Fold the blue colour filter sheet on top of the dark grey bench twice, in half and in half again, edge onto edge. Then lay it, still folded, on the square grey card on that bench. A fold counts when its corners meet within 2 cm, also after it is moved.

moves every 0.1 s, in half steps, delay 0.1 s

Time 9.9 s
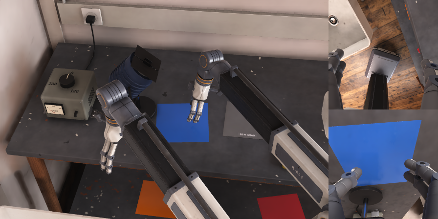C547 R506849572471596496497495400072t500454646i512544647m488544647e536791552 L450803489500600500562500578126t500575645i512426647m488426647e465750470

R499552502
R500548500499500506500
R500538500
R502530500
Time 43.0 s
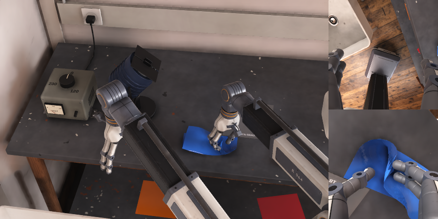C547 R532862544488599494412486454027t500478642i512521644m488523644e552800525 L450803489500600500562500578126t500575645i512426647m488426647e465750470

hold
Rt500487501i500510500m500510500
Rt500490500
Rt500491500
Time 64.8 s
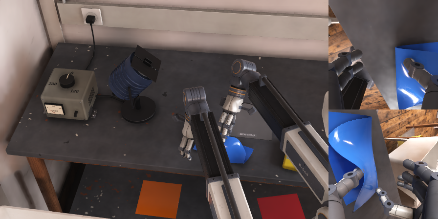C547 R532845538469574441466433434065t500458645i512541647m488541647e560799550 L505858533497600496557505582070t500544646i512457647m488457647e512796511

L502526500
L501514498
L500504498
hold
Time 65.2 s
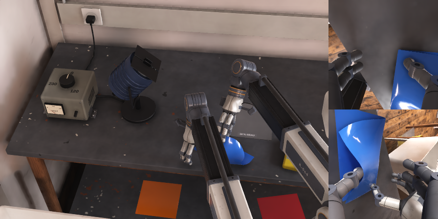C547 R532845538469574441466433434065t500458645i512541647m488541647e560799550 L505862533497600496557505582070t500544646i512457647m488457647e512800511

hold
hold
hold
hold
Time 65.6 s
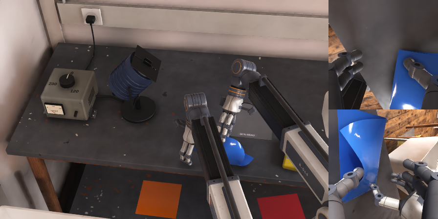C547 R532845538469574440466433434065t500458645i512541647m488541647e560799550 L505862533497600496557505582070t500544646i512457647m488457647e512800511

L499496496
hold
hold
hold
hold
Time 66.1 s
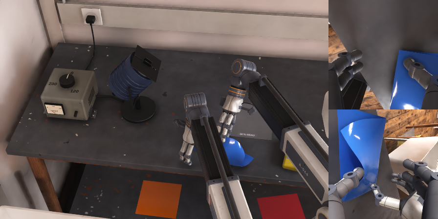C547 R532845538469574440466433434065t500458645i512541647m488541647e560799550 L504862533497600496557505582070t500544646i512457647m488457647e512800511

hold
L501500498
L501502498
hold
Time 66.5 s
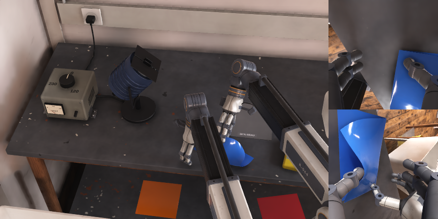C547 R532845538469574440466433434065t500458645i512541647m488541647e560799550 L504862533497600496557505582070t500544646i512457647m488457647e512800511

hold
hold
hold
hold
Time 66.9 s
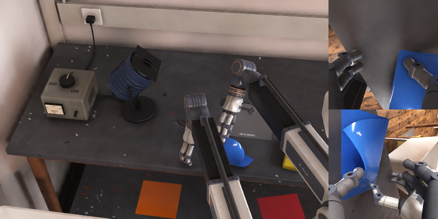C547 R532845538469574440466433434065t500458645i512541647m488541647e560799550 L505863533497600496557505582070t500544646i512457647m488457647e512800511

L500500498
L500502498
L500502498
hold
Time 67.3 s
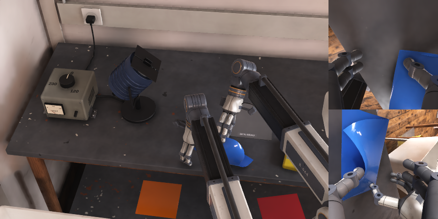C547 R532845538469574441466433434065t500458645i512541647m488541647e560799550 L505863533497600496557505582069t500544646i512457647m488457647e512800511

hold
hold
hold
hold
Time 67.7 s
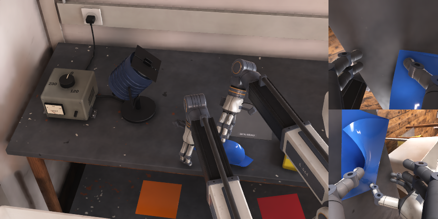C547 R532845538469574441466433434065t500458645i512541647m488541647e560799550 L505863533497600496557505582069t500544646i512457647m488457647e512800510

Lt500501500
hold
hold
hold
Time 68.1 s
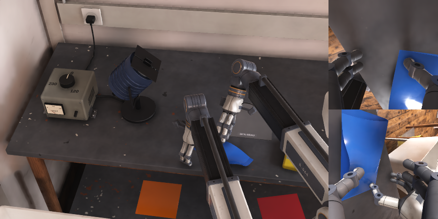C547 R532845538469574441466433434065t500458645i512541647m488541647e560799550 L504863533497600496557505582070t500544645i512457647m488457647e512800510

hold
hold
hold
Rt500509500i500492500m500492500 L499480496
Rt500512500i500488500m500488500 L494456493
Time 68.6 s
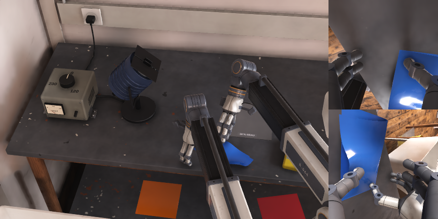C547 R532846538469574441466433434062t500460645i512540647m488539647e560799550 L504862533497600496557505582070t500544645i512457647m488457647e512800510

Rt500511500i500488500m500489500 L484426485500500500500
Rt500508499i500494499m500494499 L473410474
R500492498504500499500t500502500i500497500m500497500 L462404464501502498500
R501486496511500495500t500508498i500493498m500493498 L452410456
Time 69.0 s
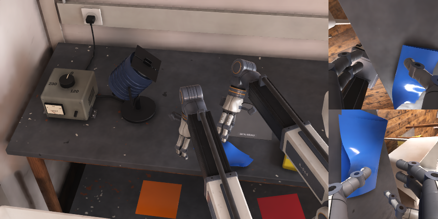C547 R532845538470575441466434433040t500472645i512529646m488529646e559799550 L499846529497600497558504582070t500545645i512457647m488457647e507786506

R501482496518502491500t500516496i500486497m500486497 L444416450502504500500
R501482494524506488500t500498501i500500501m500501501 L439422445502504500500
R501486496527508485500i500505501 L437428443
R503490495529508485500m500507502 L436432442501502498500
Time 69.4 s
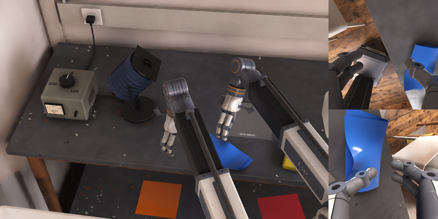C547 R532843538474585454459448425033t500475645i512525646m488525646e558792542 L487830518498600498559503580070t500545645i512457647m488457647e497772496

R503494495529508485500m500503500 L434436440501504498500
R503498495527510483500 L432438441
R503500495527512483500 L430440441500504500500
R503502495527512483500 L427442440
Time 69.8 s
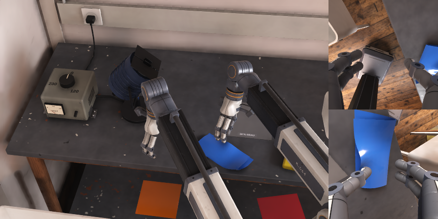C547 R533843538482595474449468420040t500471646i512528646m488528647e555787531 L473817506500600499561501579070t500545645i512457647m488457647e485762485

R503504495527512483500 L427444440502502500500
R501506496524512482500 L426446440
R503506495522510482500 L428452443
R503506497521510485500 L434460450
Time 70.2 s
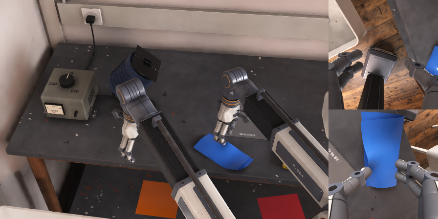C547 R534844538493599492440489421040t500471646i512528646m488528647e550786521 L458806494500600501562500578070t500545645i512457647m488457647e472753474

R503504497516508488500 L452470462
R501502498510506491500 L470482477
L487490489500502500500
hold
